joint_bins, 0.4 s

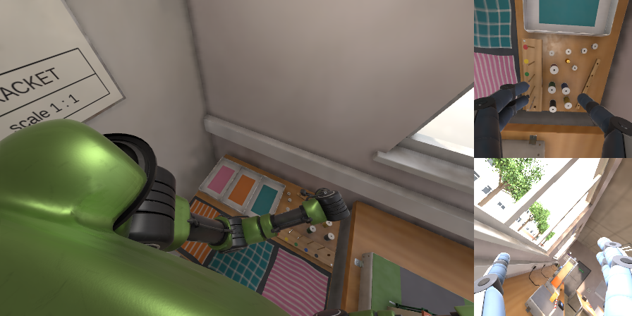R joints 48 3 131 17 -56 25, 464 -637 558, 49 -79 36, -68 -10 72, 126, tips 0 -75 146, 12 74 147, -12 74 147. L joints -48 17 100 -28 -87 -139, 469 -125 241, 0 0 -100, 100 0 0, 72, tips 0 46 145, 12 -44 147, -12 -44 147. Torso joints 755. Base. Head 31 53. Camera 96 36 949, 51 31 -80, 52 -85 0

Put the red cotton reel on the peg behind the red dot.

128 126 127 129 131 127 255 128 128 128 128 128 128 128 128 128 128 136 139 128 111 119 148 128 128 128 128 128 128 128 128 128 99 128 128 128 128 128
